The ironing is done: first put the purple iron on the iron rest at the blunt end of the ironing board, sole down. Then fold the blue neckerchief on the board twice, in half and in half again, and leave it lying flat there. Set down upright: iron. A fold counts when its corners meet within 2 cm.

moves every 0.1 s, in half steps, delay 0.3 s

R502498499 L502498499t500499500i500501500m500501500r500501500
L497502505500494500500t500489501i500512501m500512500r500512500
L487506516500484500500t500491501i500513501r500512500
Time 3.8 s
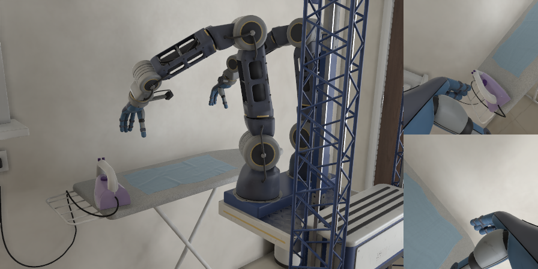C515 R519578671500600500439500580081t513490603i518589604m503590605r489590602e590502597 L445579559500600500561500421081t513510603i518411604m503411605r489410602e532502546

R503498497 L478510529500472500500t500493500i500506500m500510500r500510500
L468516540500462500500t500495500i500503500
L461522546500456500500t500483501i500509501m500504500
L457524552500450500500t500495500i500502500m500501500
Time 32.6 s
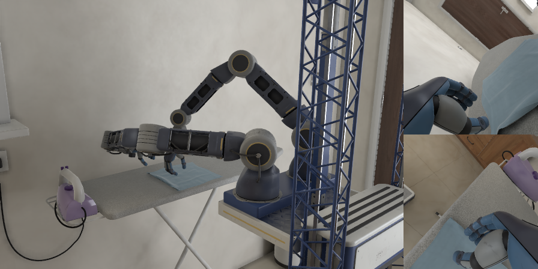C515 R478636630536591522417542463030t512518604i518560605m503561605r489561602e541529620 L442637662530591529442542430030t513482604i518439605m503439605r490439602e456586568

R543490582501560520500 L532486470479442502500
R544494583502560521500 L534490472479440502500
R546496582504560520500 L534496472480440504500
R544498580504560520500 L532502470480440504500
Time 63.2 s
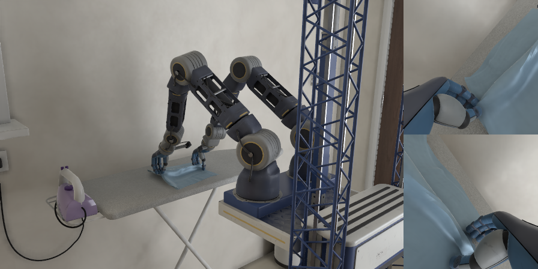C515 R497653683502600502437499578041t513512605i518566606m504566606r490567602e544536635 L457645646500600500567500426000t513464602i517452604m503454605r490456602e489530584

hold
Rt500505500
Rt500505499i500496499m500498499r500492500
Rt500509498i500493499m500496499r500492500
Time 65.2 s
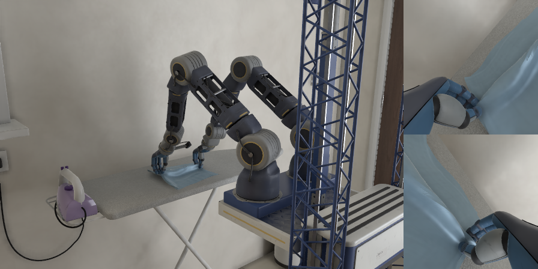C515 R497652683501600502437499578002t514534602i518547604m504549604r490546603e544536635 L457645646500600500567500426000t513464602i517452604m503454605r490456602e489530584

R509482492i499495499m500498500r500499500
Rt500505498r500498500
Rt500506498i499494498m500498499
Ri500494498m500498499
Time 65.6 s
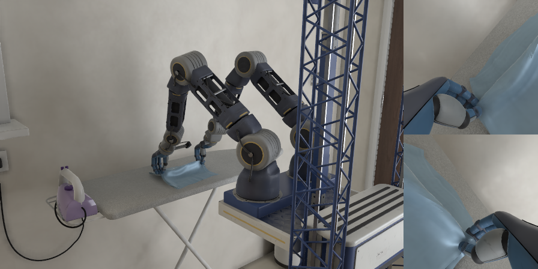C515 R499647681500600500437500578000t513534603i518547605m504547604r490544603e549530634 L457645646500600500567500426000t513464602i517452604m503454605r490456602e489530584

R500494500 L500494500
R497476505 L497476505
R490456513 L490456513
R482442523r500499500 L481442521
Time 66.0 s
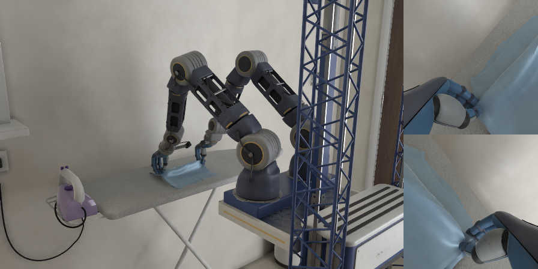C515 R499646681500600500437500578000t513534603i518546605m504546604r490542603e549530634 L457645646500600500567500426000t513464602i517452604m503454605r490456602e489530584

R475436532m500498500 L473436530
R468440540 L468436540
R463446547t501507498 L463444547
R462456548i499494498 L463452549
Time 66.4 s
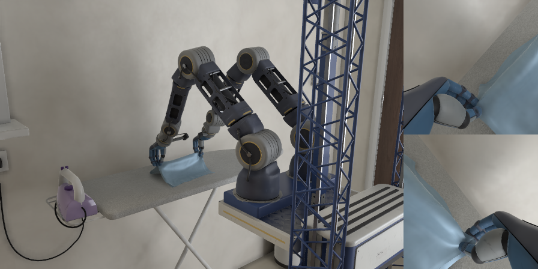C515 R496637685500600500437500578000t513534603i518546605m504546604r490542603e550527630 L453636650500600500567500426000t513464602i517452604m503454605r490456602e495526586

R462464545m500498499 L463462547
R468474540t501507497i500493498 L468472540
R473480533i500493498r500499500 L473480533
R479486525t501508497 L479486525
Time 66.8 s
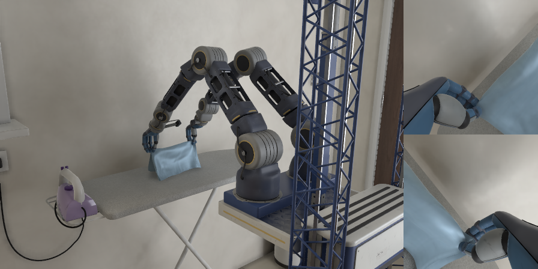C515 R488626695500600500437500578000t513534603i517547605m504546605r490542603e547528627 L445624661501600500567500426000t513464602i517452604m503454604r490456602e506525596

R486490517m500498499 L486490517
R494494508 L495494510
hold
hold
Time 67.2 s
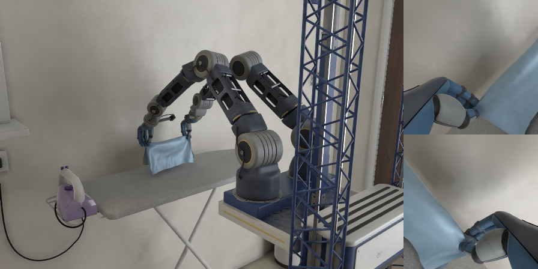C515 R482622703500600500437500578000t513534603i518546605m503545605r490541603e543533629 L439621668501600500567499426000t513464602i517452604m503454604r490456602e508530604

hold
hold
hold
hold
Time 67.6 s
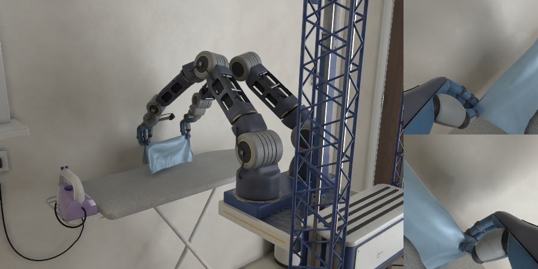C515 R482622703500600500437500578000t513534603i518546605m503545604r490541603e543533630 L439620669500600500567500426000t513464602i517452604m503454604r490456602e508531604

hold
hold
hold
hold
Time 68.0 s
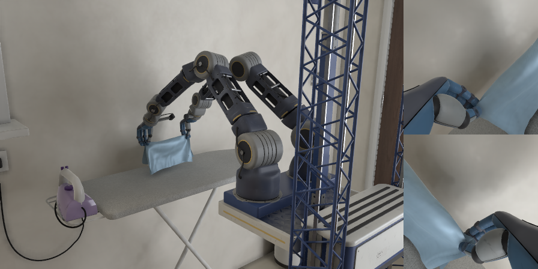C515 R482622703500600500437500578000t513534603i518546605m503545604r490541603e543533630 L439620669500600500567500426000t513464602i517452604m503454604r490456602e508531604

hold
hold
hold
hold
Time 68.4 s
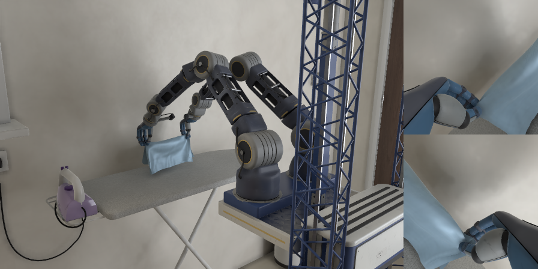C515 R482622703500600500437500578000t513534603i518546605m503545604r490541603e543533630 L439620669500600500567500426000t513464602i517452604m503454604r490456602e508531604

R506502492509500508500 L506504492511500507500
R511506485517500514500 L510510484519500513500
R516506481517500514500 L512510477517500514500
R517506483516500513500 L516506479513500512500
R516504481515500511500 L517502480513500512500
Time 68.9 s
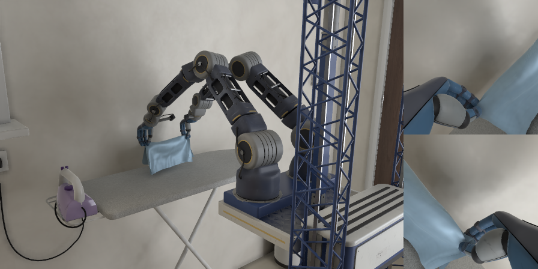C515 R482623703497600503437496578000t513534603i518546605m503545604r490541603e544532630 L439621668498600503567503426000t513464602i517452604m503454604r490456602e507529602

R518506477515500511500 L520502478516500513500
R525508468516500513500 L527504470516500513500
R533508462513500512500 L534506463515500511500
R535508458 L537506461510502505500
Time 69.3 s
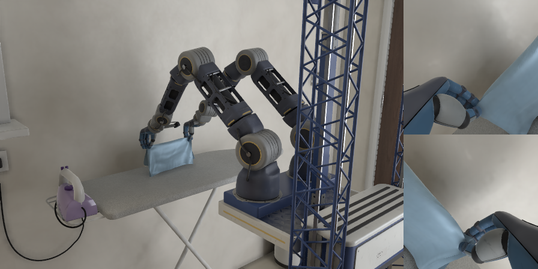C515 R485624699487598517439479576000t513534603i518546605m503545604r490541603e551527631 L442623663487598516566521428000t513464602i517452604m503455604r490456602e490527581

R535512458501500502500 L538510458
R536518456 L538518455
R536528456e507500505 L537530453e483508480
R535540458 L535542455e474520485
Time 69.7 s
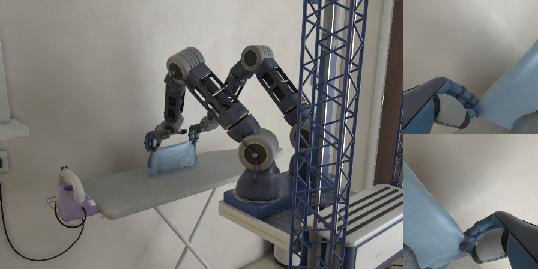C515 R492627691480595524440469574000t513534603i518546605m503545604r490541603e555524631 L449625656481595524564531430000t513464602i517452604m503455604r490456602e486526572

R533548459 L535552458e468528493
R533550459 L536556459e465534498
R532552460 L533556459e463540500
R530550464 L532554460e464544501
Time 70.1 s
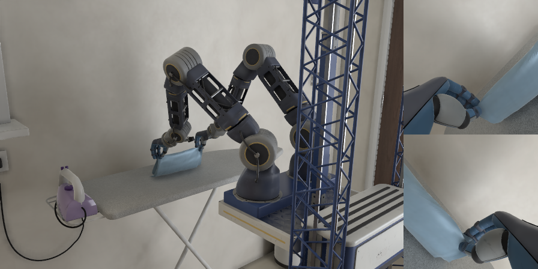C515 R499634682480595524440469574000t513534603i518546605m503545604r490541603e555525633 L457632646481595524564531429000t513464602i517452604m503455604r490456602e481530569

R527544467 L528548466
R525536471 L524540469
R520526478 L521528475
R514514483 L514516483
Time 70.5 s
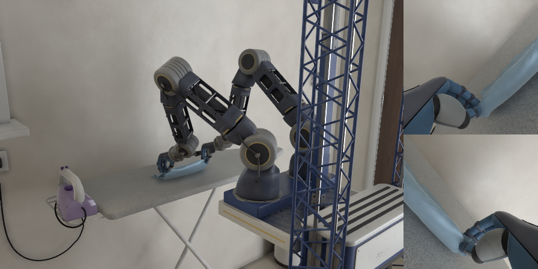C515 R506646673480595524440469574000t513534603i518546605m503545604r490541603e550532637 L464645637481595524564531429000t512464602i517452604m503455604r490456602e474539569

R508508488 L508508488
hold
hold
hold
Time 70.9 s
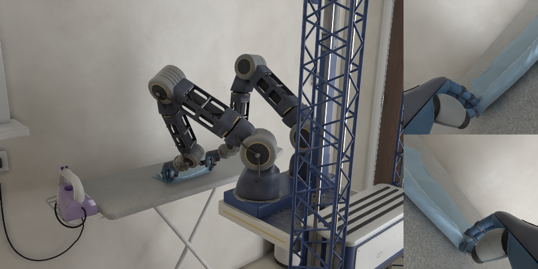C515 R509651669480595524440469574000t513534603i518546605m503545604r490541603e548535639 L467651633481595524564531429000t512464602i517452604m503455604r490456602e471543569

hold
hold
Rt501504499i499497499m500501500r499503500 Lt501499500i500502500m500498500r500497500
Rt500495501i500504500m500506501r500509500 Lt500507501i500496500m500493500r500492500
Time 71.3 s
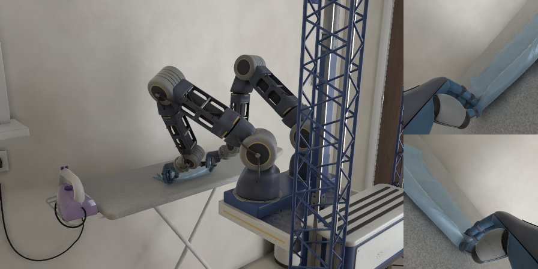C515 R509651669480595524440469574000t513534603i518546605m503545604r490541603e548535639 L467651633481595524564531429000t513464602i517452604m503455604r490456602e471543569

Rt500489501i500510500m500510501r500512500 Lt500513502i500492501m500490501r500488500
Rt500488501i500510500m500509501r500513500 Lt500513502i500491501m500491501r500490500
Rm500506500
Li500498500
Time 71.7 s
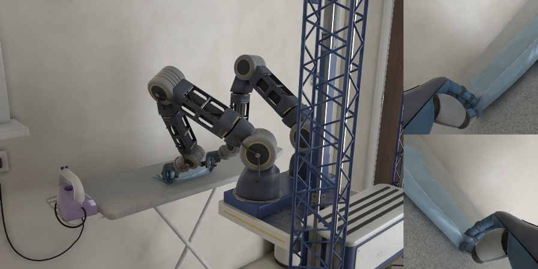C515 R509651669481595524440469574004t513532604i518548605m503549605r489546602e548535639 L467651633481595524564531429004t513467603i517451605m503450604r490451602e471543569

hold
R503498497t500499500i500501500m500501500r500502500 L503498497t500502500i500499500m500499500r500499500
R508496491t500499500m500501500 L508498491
R514494483t500498500i500502500m500502500r500502500 L514496483t500502500i500498500m500498500r500498500
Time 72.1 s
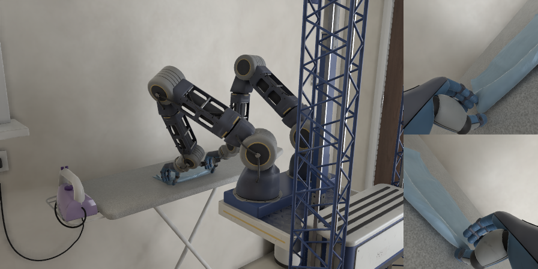C515 R509651669481595524440469574022t512522604i518557605m503556605r489557602e548535639 L467651633481595524564531429022t513478605i517444605m503443605r490443602e471543569

R517490480 L517490480
R516480481t500498500i500502500m500502500r500502500 L516480481t500502500i500498500m500498500r500498500
R511466485 L511466485
R506452492500498500500 L506452492
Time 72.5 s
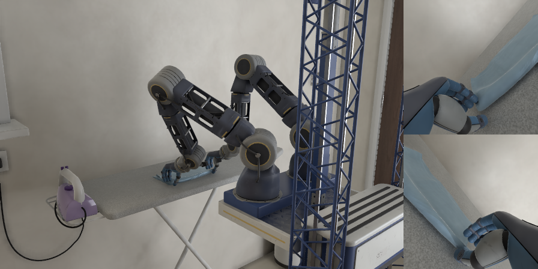C515 R511650666481595524440469574025t512521604i518558605m503558605r489559602e549534638 L469650630481595524564531429025t512479605i517442605m503442605r490442602e471542568

R491452502500484497500 L497450505497500497500e541450484
R476458512499466493500 L489456517495500497500e541452489
R464468520498452488500 L481464527492500494500e538462502
R458478522498442486500 L476472533491500492500e533470511
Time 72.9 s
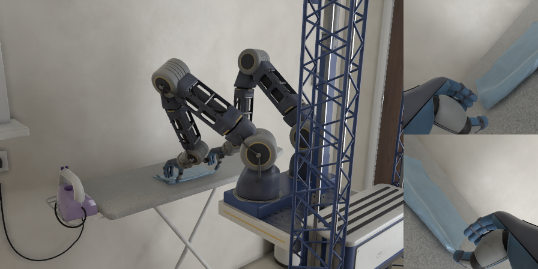C515 R513644664480595524440469574028t512520604i518560605m503560605r489560603e552528634 L471644628481595524564531429028t512481604i517441606m503440605r490440602e476535566

R457486523498438486500 L473480536491500492500e527482516
R460490524497440487500 L474484538491500492500e522488523
R467494520498452491500 L479488531492500494500e515494521
R478498514499466493500 L486494520495500497500
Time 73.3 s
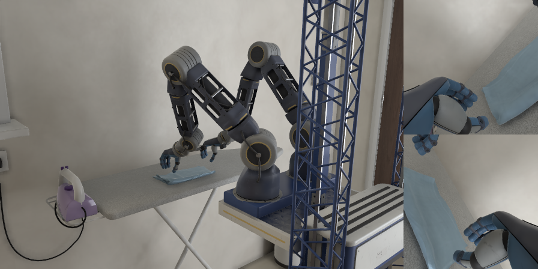C515 R504637668482597515413477544028t512519604i518560605m503560605r489560603e565523638 L466636635486597518565523428028t512481604i517440606m503440605r490440602e486525566

R482500507498474494500 L489496515496500498500
R482500507499476496500 L489496515496500498500
R482502507499474496500 L489496515497500497500
R479502510499474496500e600620606 L489496515497500497500
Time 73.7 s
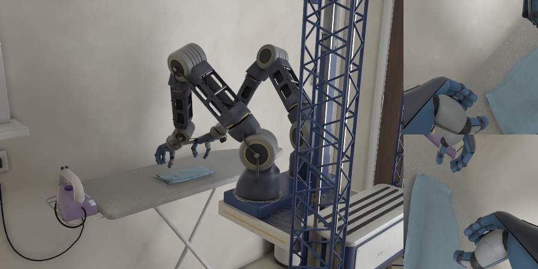C515 R497636672486599508402485513028t512519604i518560605m503560605r489560603e575529650 L462634640490599513566516427028t512481604i517440606m503440605r490440602e488524570

R480496517502474496500e583636592 L489498515495500497500
R479494512500472494500 L487498516495500497500
R479498510499472496500 L486498517496500495500
R476504509498468494500 L486500520496500495500
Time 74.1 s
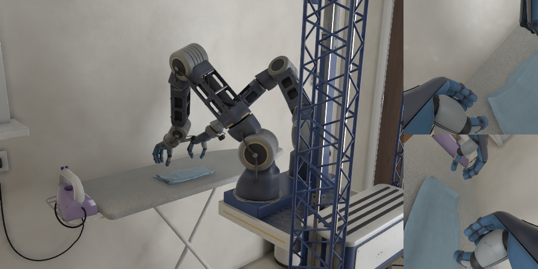C515 R493637675488599505401489495028t512519604i518560605m503560605r489560603e593552670 L459634644493599510567512426028t512481604i517440606m503440605r490440602e490524574

R471508512499460490500 L484504524493500495500
R468512514499454490500 L481510527493500495500
R472516510498456491500 L482514523493500495500
R482518507499464493500 L487514516495500497500
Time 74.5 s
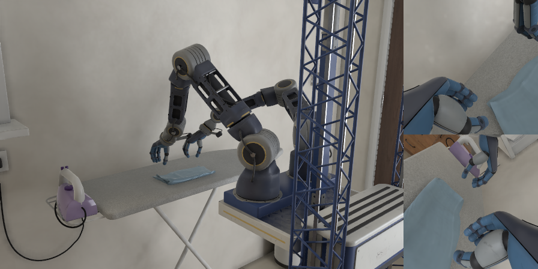C515 R488637678492600503404493472028t512519604i518560605m503560605r489560603e592573677 L456634649496600506567507426028t512481604i517440606m503440605r490440602e492525580

R490514503500474494500 L494510508496500498500
R496510501500482494500 L498510501
R499506498500490497500 L500504500499500498500
hold
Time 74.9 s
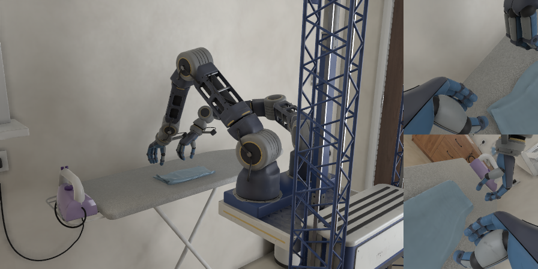C515 R483641680498600500416498446028t512519604i518560605m503560605r489560603e583583677 L453637653499600501567501426028t512481604i517440606m503440605r490440602e494527587

L502498499
hold
L500504500501500502500t500504500i500496500m500496500r500496500
L495516504505500506500
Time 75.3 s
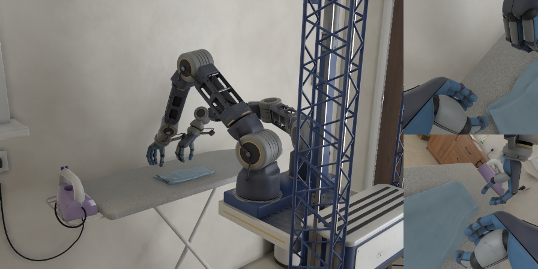C515 R483643681500600500421500439028t512519604i518560605m503560605r489560603e579585677 L452639653501600500567500426028t512481604i517440606m503440605r490440602e494528589

L491530508509500508500
L489540509511500509500
R500496497 L489542509509500508500e443552485
L494536505e457544492
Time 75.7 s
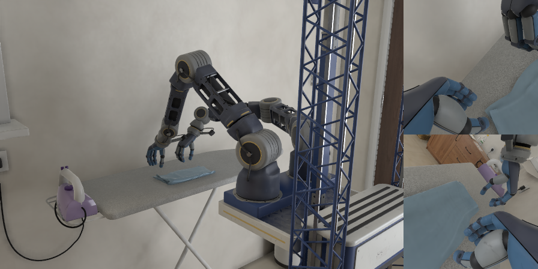C515 R483643681500600500421500439028t512519604i518560605m503560605r489560603e579585677 L451641654498600502567503426034t512484604i517437606m503437605r490437602e488532587

L497530503e474532501
L498522501501500502500e485524504
R502500499 L500516500
L500506503
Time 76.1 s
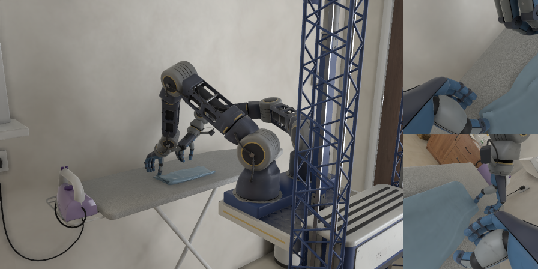C515 R482642680500600500420500439028t512519604i518560605m503560605r489560603e579585677 L449650656494600507566510426036t512485604i517437606m503436605r490436602e479541585

L499502508
L498502513t501500500
L498502513t502498500
L498502513t503497500
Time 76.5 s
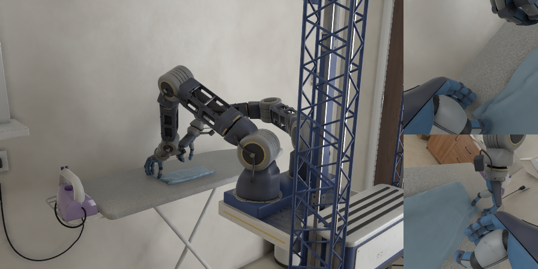C515 R482643680500600500421500439028t512519604i518560605m503560605r489560603e579585677 L449653657493599508566510426036t512485604i517437606m503436605r490436602e478543586

L499502508t503495500
Lt503494500
L503498500
L503488500t504494500
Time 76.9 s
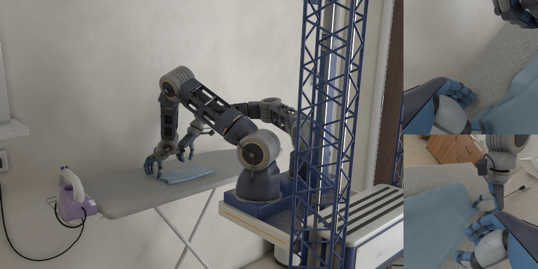C515 R482643680500600500420500439028t512519604i518560605m503560605r489560603e579585677 L448653660493600507566510426040t511489604i517437606m503436605r490436602e479544588

L503472500t503495500
L502454499t501499500
L500448497t499502500
L500456497t498503500
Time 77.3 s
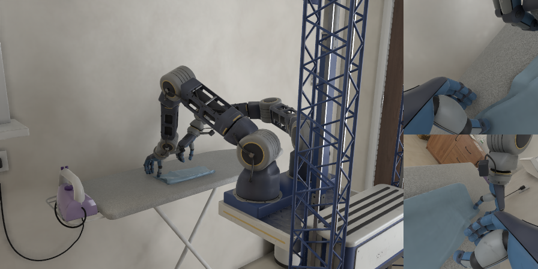C515 R482643680500600500420500439028t512519604i518560605m503560605r489560603e579585677 L448652660493600507566510426035t513484605i517437606m503436605r490436602e480543588

L502470499
L502484499
hold
hold
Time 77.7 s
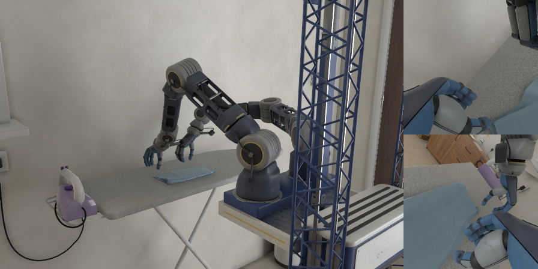C515 R483643680500600500420500439028t512519604i518560605m503560605r489560603e579585677 L448643660493599508566510426035t514484605i517437606m503436605r490436602e485536587

R491508502506500500500t500498500i500502500m500502500r500502500
R484518506510500499500t500493500i500506500m500506500r500506500
R481526505512500498500t500494500
R483532504513500497500
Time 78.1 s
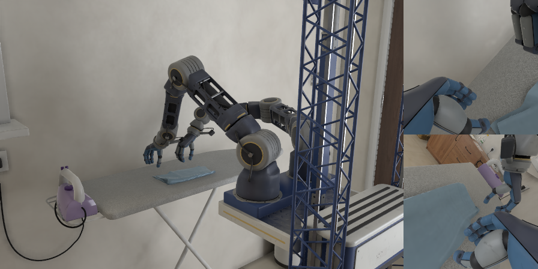C515 R482643680500600500420500439028t512519604i518560605m503560605r489560603e579585677 L448641660493599508566510426036t513485604i517437606m503436605r490436602e486535587

R488530502510500499500
R494526502
R497520500
R499514498
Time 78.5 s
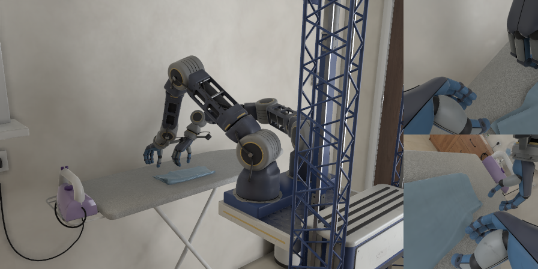C515 R478649682502600509421507440039t512514604i518565606m503565605r489566602e573586676 L448641660493599508566510426036t513485604i517437606m503436605r490436602e486535587

R503506503
R505502506
R505502509
R505502509
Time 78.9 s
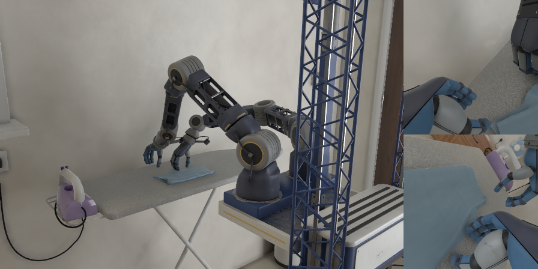C515 R477653683501599510421507440039t512513604i518565605m503566605r489566602e572588675 L448641660493599508566510426036t513485604i517437606m503436605r490436602e486535587

hold
R503500503
R504494502i499497500
R507484499
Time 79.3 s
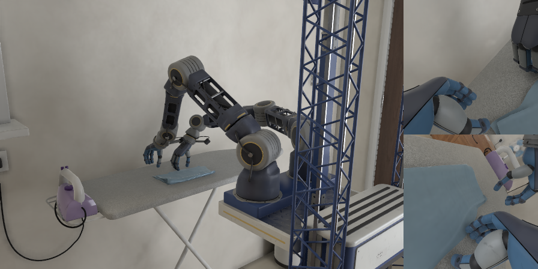C515 R478653684501600510421506439041t512513604i518567605m503566605r489566602e572589675 L448641660493599508566510426036t513485604i517437606m503436605r490436602e486535587

R513474494498500501500
R521470488495500504500i501500500
R530476485492500506500i500501500
R534484484492500506500i500501500
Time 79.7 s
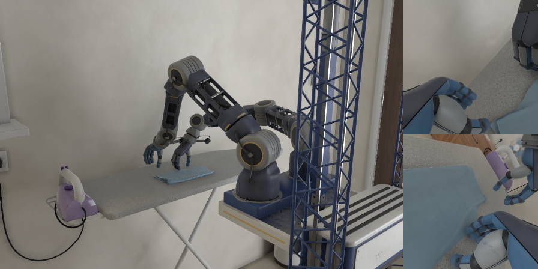C515 R479651684501600510421507440040t512513604i517565605m503566605r489566602e574587676 L448641661493599508566510426036t513485605i517437606m503436605r490436602e486535587

R530494485494500505500e536512509
R519496489495500504500
R510498494497500503500
hold
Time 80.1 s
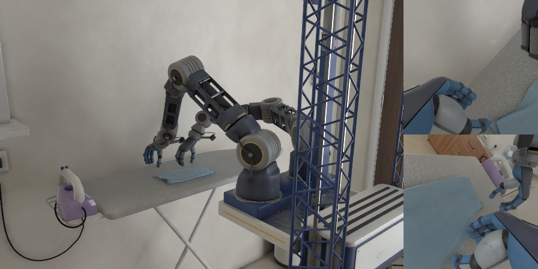C515 R485647681497600505420500439040t512513604i517565605m503566605r489566602e583586678 L448641660493599508566510426036t513485605i517437606m503436605r490436602e486534587

hold
hold
R500510497t500498500i500502500m500502500r500502500
R500522497
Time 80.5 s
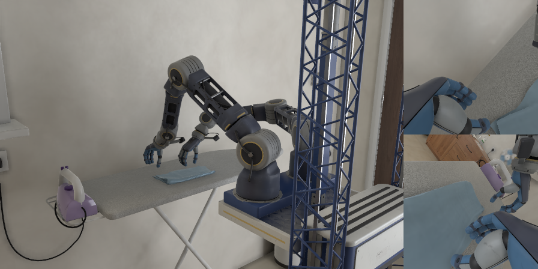C515 R486647680495600503420498439040t512513604i517566605m503566605r489566602e585587678 L448641660493599508566510426036t513485605i517437606m503436605r490436602e486535587

R500524497
R500520497
R500516497
R502510499t500501500i500499500r500497500
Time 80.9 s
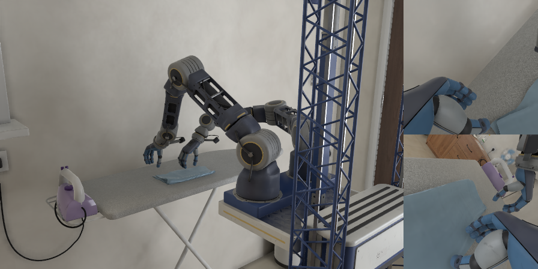C515 R486651680495600503420498439043t512512604i517567605m503567605r489568602e585589678 L448641660493599508566510426036t513485605i517437606m503436605r490436602e486535587

R499504498t501506500i500497500m500498500r500494500
R497504497t501510499i500495499m500497499
R496502495t501513498i500493499m500496499
R498502494t501512498i500494499m500497499r500497500
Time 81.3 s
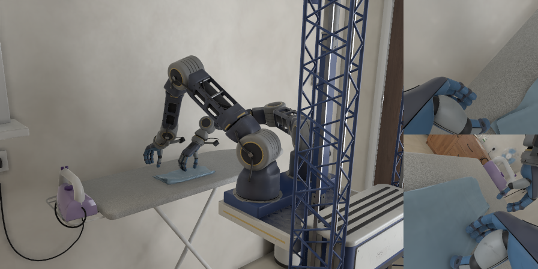C515 R486653680495600503420498439043t512512604i517567605m503567605r489566603e584590678 L448641660493599508566510426036t513485605i517437606m503436605r490436602e486534587

R498502494t501510499i500495500m500497500r500497500
R496502495i500495500m500497500r500496500
R496502495t500505500m500496500r500497500
R499502496t500504499i500496499m500496500r500496500
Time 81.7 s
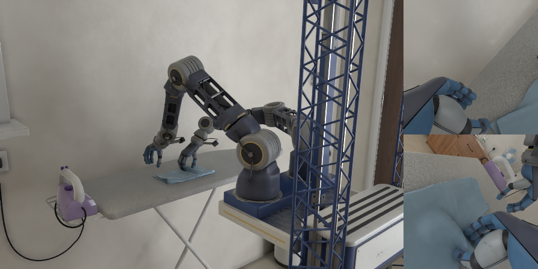C515 R485653679495600503420498439027t513523603i517561605m503563604r489561602e583590678 L448641660493599508566510426036t513485605i517437606m503436605r490436602e486535587

R499500496t500505499i500496499m500496500r500496500
R498500494500500500500i500496500m500497500r500496500
R496500495
R497500497t500503500i500497500m500498500r500498500
